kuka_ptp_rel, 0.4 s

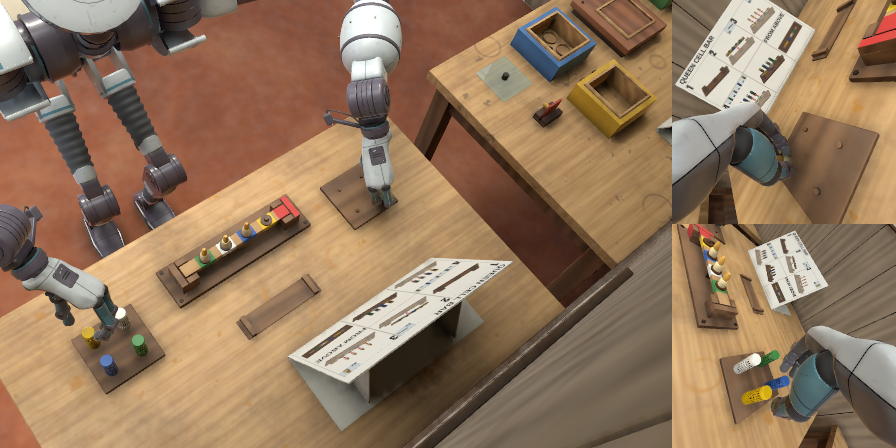R joints 131 77 -82 129 75 -62 10, 660 -293 133, 26 -18 -95, 74 66 7, 47, tips 21 24 153, 29 91 155, 6 92 154. L joints 139 84 -103 122 65 -56 17, 681 430 34, 13 24 -96, -91 40 -2, 11, tips 21 -43 154, 30 -74 155, 6 -74 154. Torso joints 280. Base. Camera 1194 -291 1449, -31 36 -88, 57 81 14

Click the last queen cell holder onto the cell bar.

R: GRIP(47.2)
L: GRIP(0.0)
L: SET_thumb({thumb_x 1.1, thumb_y -9.4, thumb_z -2.8})
L: SET_index({index_x 0.1, index_y 5.2, index_z -1.7})
L: SET_middle({middle_x -0.5, middle_y -1.0, middle_z 0.1})
